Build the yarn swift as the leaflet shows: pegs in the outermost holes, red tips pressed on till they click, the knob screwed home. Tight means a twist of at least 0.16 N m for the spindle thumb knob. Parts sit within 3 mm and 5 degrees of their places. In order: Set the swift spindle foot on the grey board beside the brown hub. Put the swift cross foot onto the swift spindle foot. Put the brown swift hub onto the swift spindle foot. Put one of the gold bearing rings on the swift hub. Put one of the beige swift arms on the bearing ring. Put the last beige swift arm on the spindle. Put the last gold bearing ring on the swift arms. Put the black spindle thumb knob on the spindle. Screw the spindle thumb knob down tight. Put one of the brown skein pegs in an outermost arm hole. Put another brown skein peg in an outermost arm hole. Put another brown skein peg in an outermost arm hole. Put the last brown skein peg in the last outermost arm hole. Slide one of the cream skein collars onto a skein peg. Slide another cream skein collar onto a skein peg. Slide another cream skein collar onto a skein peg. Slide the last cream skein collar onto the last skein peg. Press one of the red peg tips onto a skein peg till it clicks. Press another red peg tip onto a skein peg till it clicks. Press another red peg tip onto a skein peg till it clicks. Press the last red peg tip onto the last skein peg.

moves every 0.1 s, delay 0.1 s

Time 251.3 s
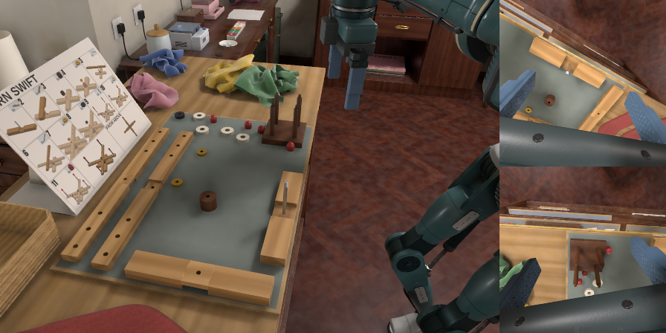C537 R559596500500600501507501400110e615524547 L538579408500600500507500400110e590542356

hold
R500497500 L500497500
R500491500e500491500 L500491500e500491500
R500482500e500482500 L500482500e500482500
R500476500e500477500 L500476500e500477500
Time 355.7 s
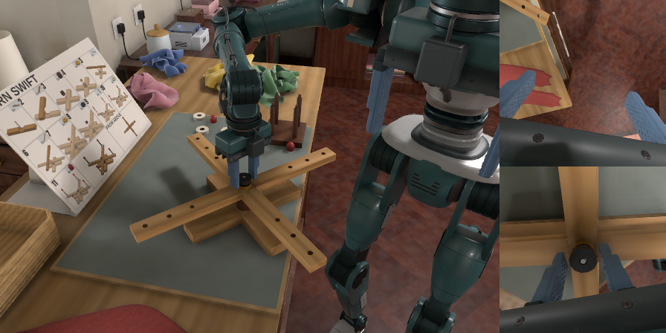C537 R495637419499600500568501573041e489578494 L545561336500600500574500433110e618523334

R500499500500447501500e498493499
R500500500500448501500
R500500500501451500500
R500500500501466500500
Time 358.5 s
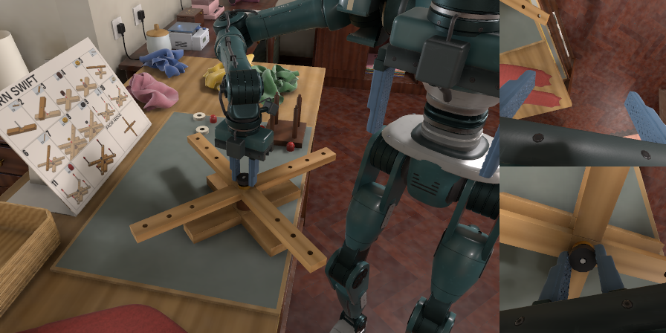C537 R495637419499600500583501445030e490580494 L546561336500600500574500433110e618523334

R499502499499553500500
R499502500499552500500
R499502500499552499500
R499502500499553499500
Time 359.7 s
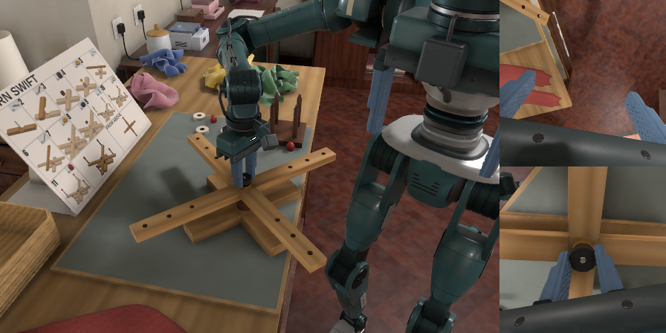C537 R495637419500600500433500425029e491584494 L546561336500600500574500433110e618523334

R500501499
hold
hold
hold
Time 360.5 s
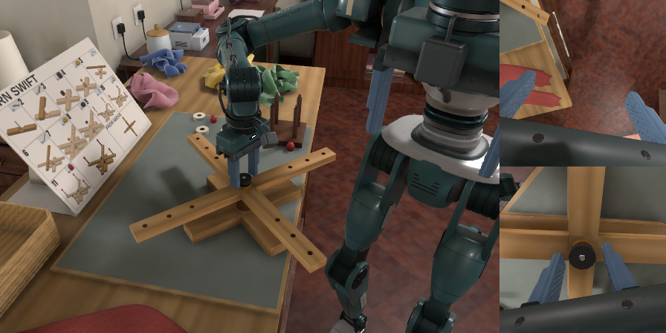C537 R495635419500600500433500426046e491584494 L545561336500600500574500433110e618523334

R500469500
R500473501
R499484501
hold
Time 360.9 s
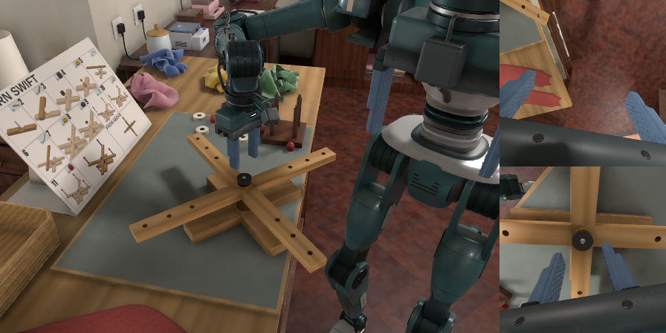C537 R495622419500600500433500426046e489580493 L545561336500600500574500433110e618523334

R500500500501500500500
hold
hold
B500500499
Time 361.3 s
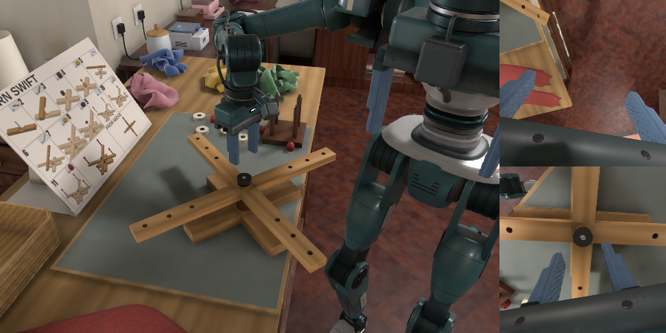C537 R495621419500600501433500426046e489580492 L545561336500600500574500433110e618523334

B499500495
B499499487
B499498477
B499497468
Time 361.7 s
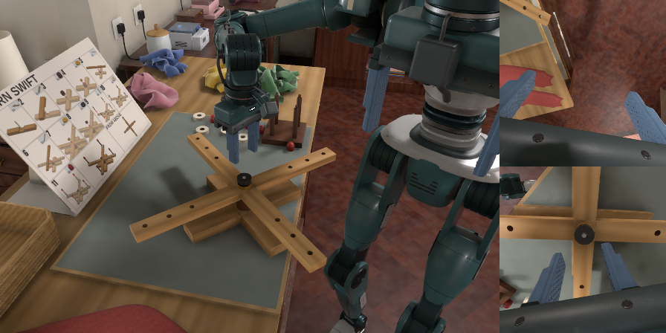C537 R495621421500600501431500427046e490580494 L544561337500600500573501431110e616523334

B498496459
B497496451
B497495443
B497495437
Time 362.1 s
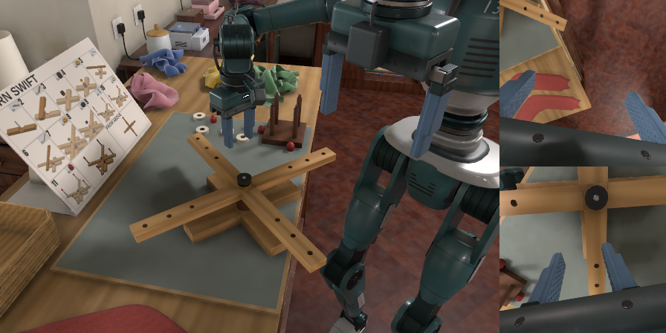C537 R492621437500600501423500436046e496580510 L531561347500600500564500423110e603523336

B496494431
B496494426
B496494422
B496494420
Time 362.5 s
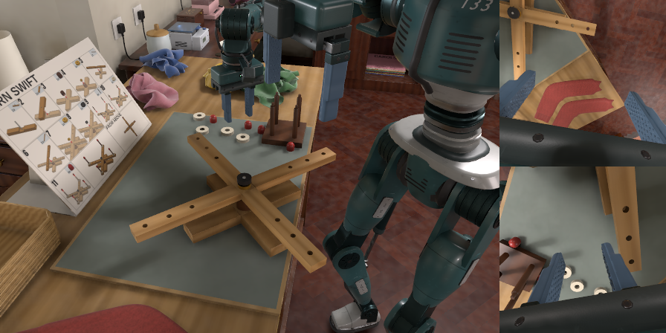C537 R492621464500600501412500452046e511580535 L512561369500600500547500412110e580523343

B495493419
R500500500 B495493418
B496493418
B496493420
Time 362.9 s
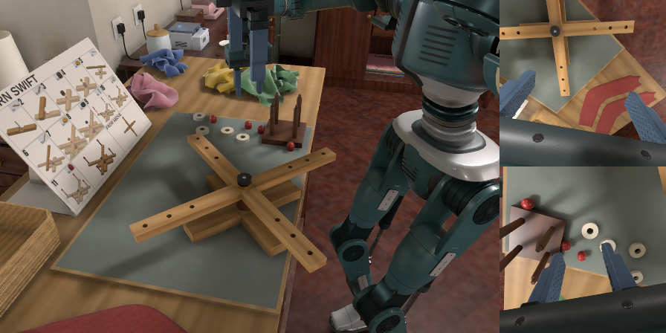C537 R500621496500600501403500475046e535580560 L496561398500600500525500403110e556523357

B496493423
B496494427
B496495433
B497495439
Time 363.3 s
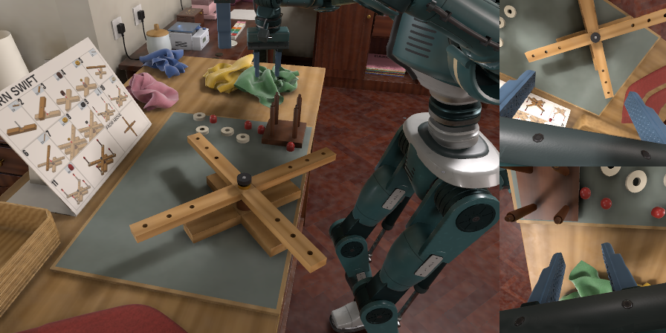C537 R513621524500600500400500498046e562580578 L487561430500600500502500400110e536523376

B497495445
B498496452
B498497461
B499498471
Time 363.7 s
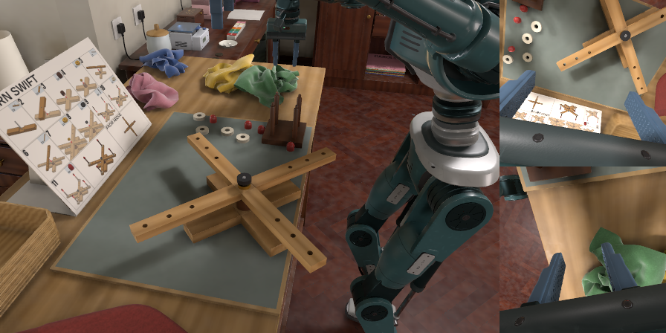C537 R527621541500600500401500515046e585580587 L486561453500600500485500401110e525523392

B499498480
B499499489
hold
hold
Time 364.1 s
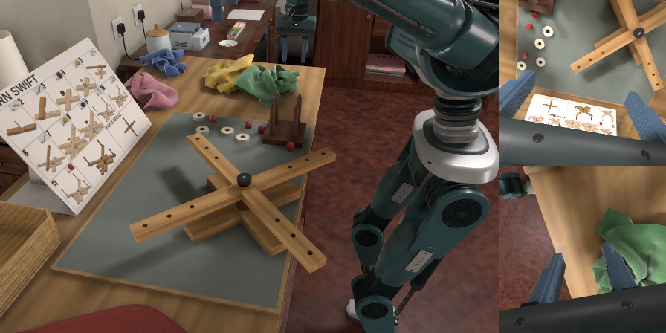C537 R534621548500600500402500521046e594580589 L486561463500600500478500402110e521523399

hold
hold
hold
hold
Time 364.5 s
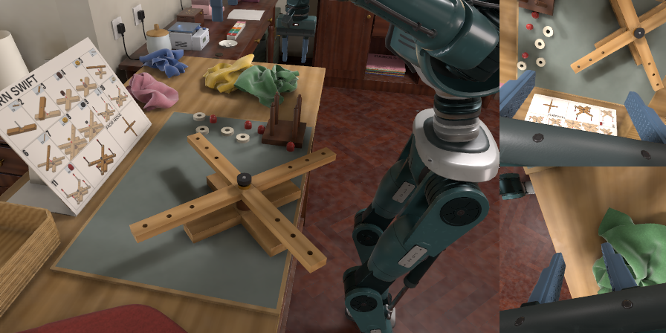C537 R534621547501600500402500521046e594580589 L486561462500600500478500402110e521523398

hold
R500502486500492500490
R501503470500483500500
R501505456500475500500
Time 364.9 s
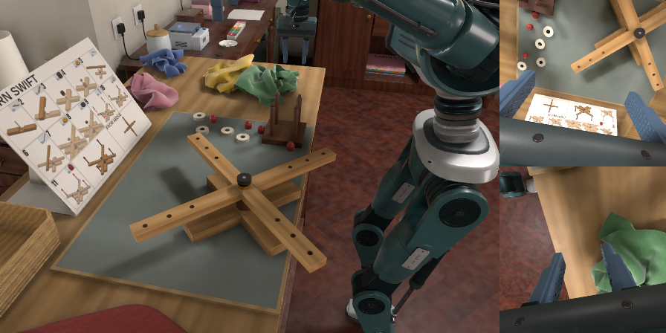C537 R534621544501600500401500513040e593581589 L486561462500600500478500402110e521523399

R501506447500470500500e466505483
R501506443500468500500e461497481
R501505445500469501500e461496478
R501505453500473501500e467501477
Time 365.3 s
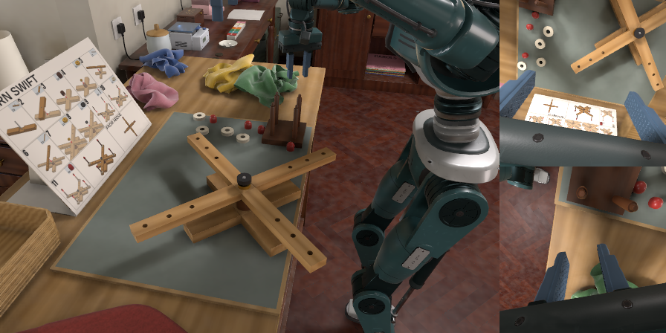C537 R534624521500600501405500470036e579583582 L486560462500600500478500402110e521523399

R501504463500479500500
R501502480500489499500
R500501493
hold
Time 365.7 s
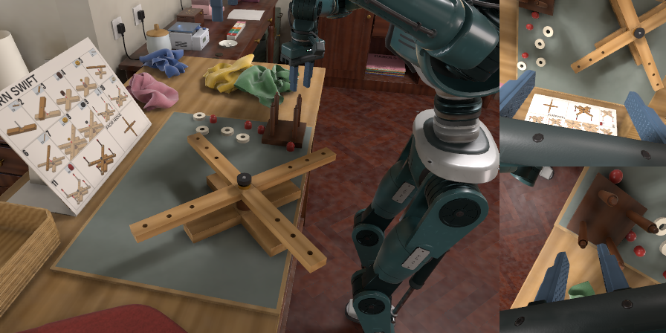C537 R534625508500600501415501447036e567584573 L486561462500600500478500402110e521523399

hold
R500509500499500500500
R501519499
R501525500499500500500
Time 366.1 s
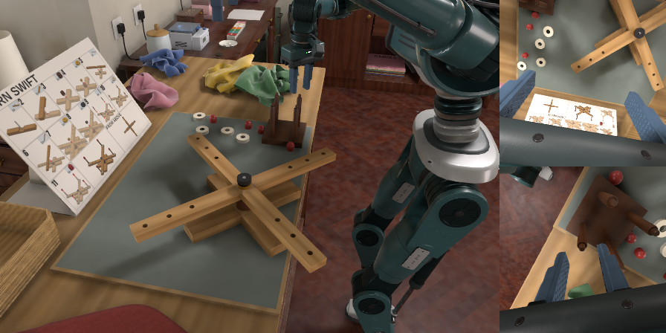C537 R534628508500600500415500447036e568585573 L486561462500600500478500402110e521523399

R500525500
R500523500
R500519499
R500511500
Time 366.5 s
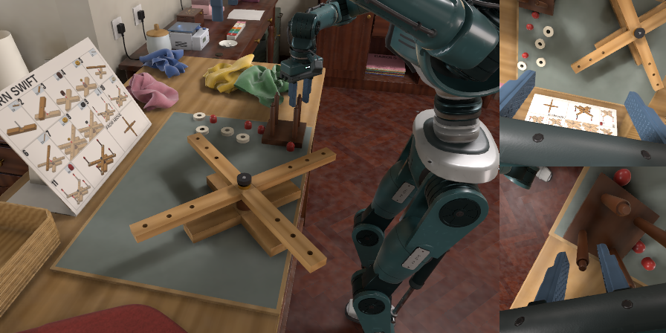C537 R534638508500600500415500447036e571589573 L486561462500600500478500402110e521523399

hold
R500500500
R500500499500501500464
hold
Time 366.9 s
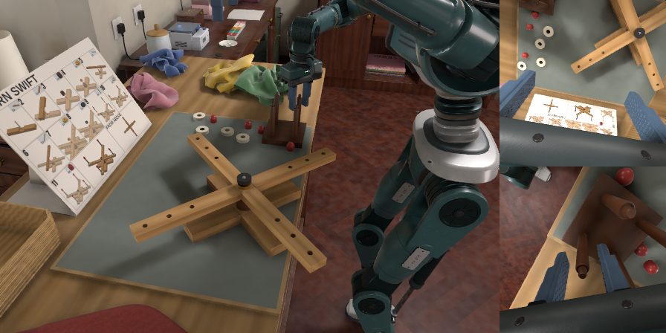C537 R534640508500600500415500447036e571590573 L486561462500600500478500402110e521523398

R500500500500500500500
hold
hold
hold
